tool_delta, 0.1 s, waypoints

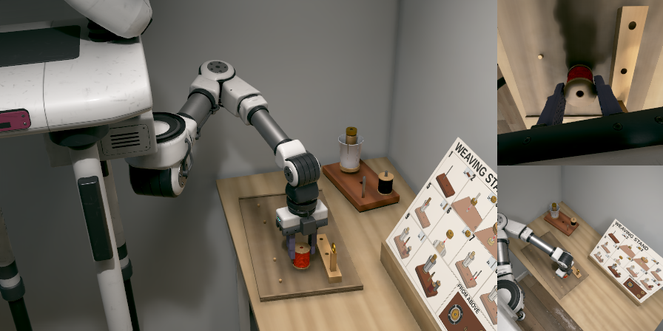R 89 959 1217, 0 100 0, 94 0 34, 40. Base. Camera 1857, -2 51 86, 100 4 0

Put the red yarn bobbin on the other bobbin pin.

R510514455500500500497 B501500500
